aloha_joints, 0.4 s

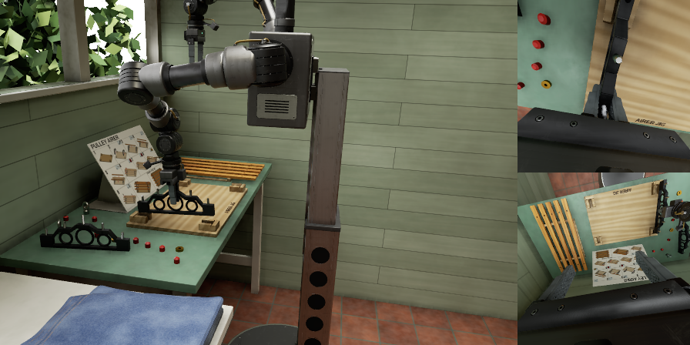R joints -21 146 38 117 -63 45 158, 431 -318 562, 0 0 -100, 0 100 0, 110. L joints 82 0 -126 95 -55 -7 1, 408 47 95, -6 0 -100, -6 -100 0, 16. Torso joints 935. Base. Camera -71 1398 642, 13 -95 -30, -99 -14 3
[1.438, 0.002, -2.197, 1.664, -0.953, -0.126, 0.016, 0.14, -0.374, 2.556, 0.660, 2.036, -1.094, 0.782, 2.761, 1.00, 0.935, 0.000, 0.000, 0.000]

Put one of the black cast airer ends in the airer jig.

[1.424, 0.003, -2.204, 1.653, -0.946, -0.134, 0.006, 0.01, -0.372, 2.554, 0.661, 2.040, -1.094, 0.781, 2.763, 1.00, 0.935, 0.000, 0.000, 0.000]
